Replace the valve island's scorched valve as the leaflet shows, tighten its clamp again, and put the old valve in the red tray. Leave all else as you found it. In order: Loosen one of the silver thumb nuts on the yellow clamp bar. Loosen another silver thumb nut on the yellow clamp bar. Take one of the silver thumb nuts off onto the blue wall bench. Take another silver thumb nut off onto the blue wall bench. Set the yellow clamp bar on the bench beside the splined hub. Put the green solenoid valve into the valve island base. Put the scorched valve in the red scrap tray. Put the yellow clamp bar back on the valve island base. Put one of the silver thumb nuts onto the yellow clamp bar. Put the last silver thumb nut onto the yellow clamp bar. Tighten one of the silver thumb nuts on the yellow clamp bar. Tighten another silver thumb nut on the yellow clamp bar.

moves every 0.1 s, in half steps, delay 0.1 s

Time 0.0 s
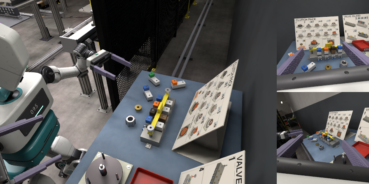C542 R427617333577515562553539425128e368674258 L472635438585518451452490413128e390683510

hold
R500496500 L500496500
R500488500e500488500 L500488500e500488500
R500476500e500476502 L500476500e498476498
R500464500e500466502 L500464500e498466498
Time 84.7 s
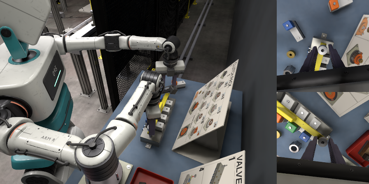C542 R503665373500600500520500402037e470598305 L528665432501600500600499507037e461609464

hold
R500500500500508500500 L502500500500510500500
R500500500500550500500e498492496 L502500500500552500500
R500500500500594500500 L502500500500594500500
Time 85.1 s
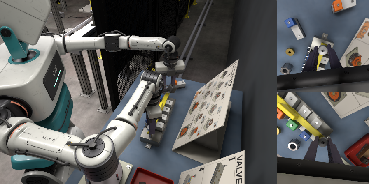C542 R503665373500600500517500401029e470599305 L528665432500600500600500503029e461609464

R500500500500614500500 L502500500500614500500
R500500500500618500500e500496500 L502500500500618500500
R500500500500618500500 L502500500500618500500
R500500498498616500500 L502500500500618500500
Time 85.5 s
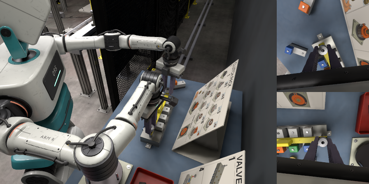C542 R503665373500600501428500431029e470597305 L528665432500600500560500420029e461607464

R500500498498616500500e500492502 L502500500500620500500
R500500498500616500500 L502500500500620500500
R500500498498618500500 L502500500500618500500
R500500498498618500500e500496502 L502500500500618500500
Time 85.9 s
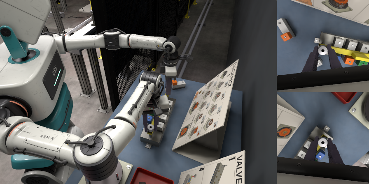C542 R503665373500600501400500502029e470597305 L528665432500600500485500401029e461606464

R500500498500616500500 L502500500500618500500
R500500498500616500500e500490502 L502500500500618500500
R500500498500618500500 L502500500500618500500
R500500498500618500500 L502500500500620500500
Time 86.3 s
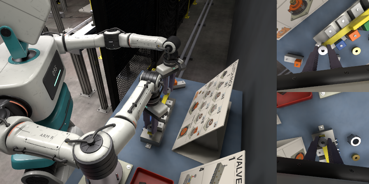C542 R503665373501600500439500579029e470596305 L528665432500600500414500449029e461605465

R500500498500618502500e500494502 L502500500500620500500
R500500498500616502500 L502500500500618500500
R500500498500616500500 L502500500500618500500
R500500498500618500500e500492502 L502500500500618500500
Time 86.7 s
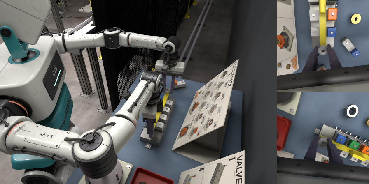C542 R503665373500600500535500594029e470595305 L528665432500600500411500546029e461604465

R500500498500618500500 L502500500500618500500
R500500500500618500500 L502500500500620500500
R500500500500616500500e500494502 L502500500500620500500
R500500500500608500500 L502500500500610500500
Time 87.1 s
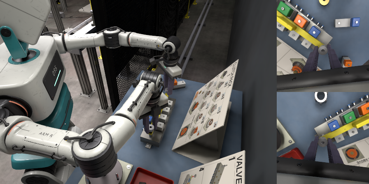C542 R503665373500600500595500531029e470593305 L528665432500600500481500598029e461604465

R500500500500568500500 L502500500500568500500
L502500500500524500500
hold
hold
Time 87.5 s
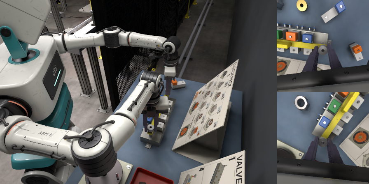C542 R503665373500600500600500502029e470593305 L528665432500600500511500599029e461604465

R500500500500500500510 L502500500500500500510
R500500500500500500509 L502500500500500500509
hold
hold
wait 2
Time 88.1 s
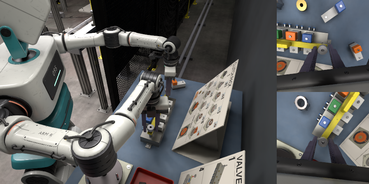C542 R503665373500600500600500502038e470593305 L528665432500600500511500599038e461603465

R500500500500492500500 L498500500500494500500
R500500500500450500500e500496502 L500500500500452500500
R500500498500406500500 L500502500500406500500
R500500500500388500500 L500502498500386500500
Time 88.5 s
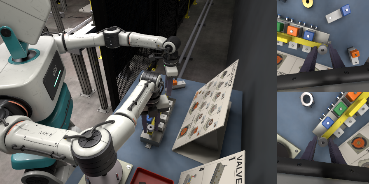C542 R503665372500600500592500538038e469593305 L528665432500600500475500597038e461604465

R500500500500384500500e502506502 L500500500500382500500
R500500500500382500500 L500500500500384500500e500508498
R500502500500382500500 L498500500500384500500
R500502500500384500500e502502504 L500500500500382500500
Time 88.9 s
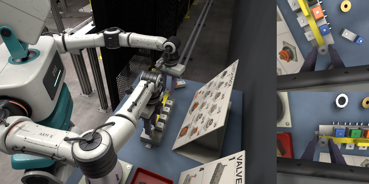C542 R503665372500600500538500592038e470594305 L528666432500600500414500551038e461604464

R500498500500384500500 L502498500500382500500
R500498500500384500500 L500500500500384500500
R500502498498384500500 L500500500500384500500
R502500500500382500500e500502500 L500500500500384498500
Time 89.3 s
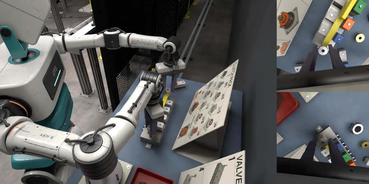C542 R503665372500600500443500582038e470596305 L528665431499600500411499454038e461605464

R500500502500382500500 L500500500500382498500
R500500500500384500500 L500500500500382500500
R500502500500384500500e500502500 L500500500500384500500
R502500498500384500500 L500500500500384500500
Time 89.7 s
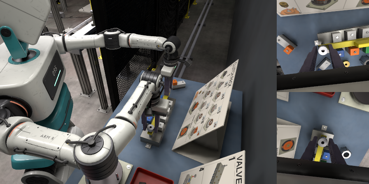C542 R503665372500600500400500506038e470597305 L528665431500600500481500402038e461606464

R500498500500382500500 L500500502500384500500
R500500500500382500500e500502498 L500500500500384500500e500514496
R500500500500384498500 L500500498500382500500
R500500500500384500500 L500502500500382500500
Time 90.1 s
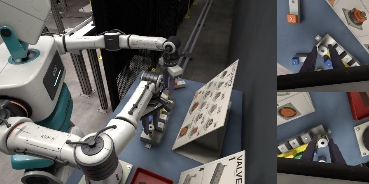C542 R503665372500600500433500426038e470597305 L528665431500600500565500424038e461608464

R500500500500382500500e500500500 L500500502500384500500
R500500500502382500500 L500500500500384500500
R498500500500392500463 L500500500500390500463
R498502500500434500500 L500500500500432500500
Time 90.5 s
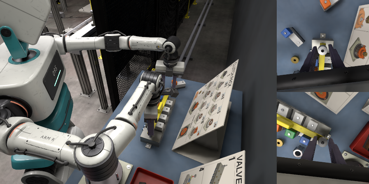C542 R503665372500600500514500401038e470598305 L528665432500600500600500501038e461609464

R500500502500478500500
hold
R502500500500500500500
hold
R502500500500508500500 L502500500500508500500
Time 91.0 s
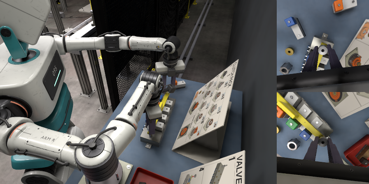C542 R503665372500600500524500403029e470599305 L528665432500600500599500511029e461609464

R502500500500550500500 L502500500500548500500
R502500500500594500500e498492496 L502500500500594500500
R502500500500614500500 L502500500500614500500
R502500500500618500500 L502500500500618500500
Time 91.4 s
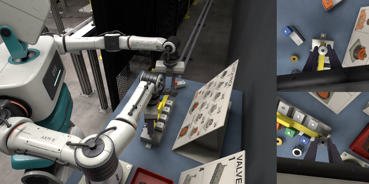C542 R503665373500600500476500403029e470598305 L528665432500600500593500464029e461608464

R502500498500618500500e498494496 L502500500500618498500
R502500498500616500500 L502500500500618498500
R502500498500616500500 L502500500500618500500
R502500498500618500500e500496500 L502500500500616500500
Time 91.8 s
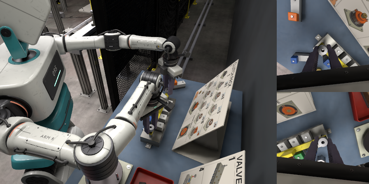C542 R503665373500600500409500458029e470597305 L528665432500600500529500404029e461607464

R500500498498618500500 L502500500500616498500
R500500498498616500500 L502500500500618498500
R500500498500616500500e500490502 L502500500500618500500
R500500498500618500500 L502500500500618500500
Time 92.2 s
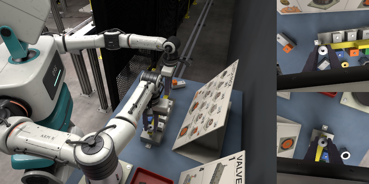C542 R503665373500600500411500545029e470596305 L528665432500600500444500417029e461606464

R500500498498618500500 L502500500500618500500
R498500498498618500500 L502500500500616500500
R498500498500616500500e500490502 L502500500500616500500
R498500498500616500500 L502500500500618500500
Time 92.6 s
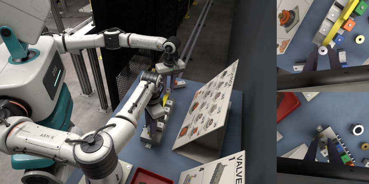C542 R503665373500600500480500598029e470595305 L528665432500600500400500492029e461605465

R498500498500616502500 L502500500500618500500
R498500500500616502500e500494502 L502500500500616500500
R498500500500618500500 L502500500500616500500
R498500500500618500500 L502500500500618500500
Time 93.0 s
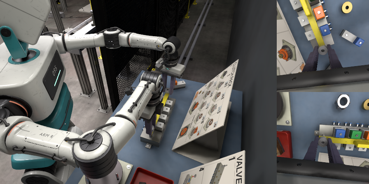C542 R503665372500600500555500584029e470594305 L528665432500600500424500565029e461604465

R498500500500616500500e500488504 L502500500500618500500
R498500500500608500500 L502500500500610500500
R500500500500568500500 L502500500500568500500
hold
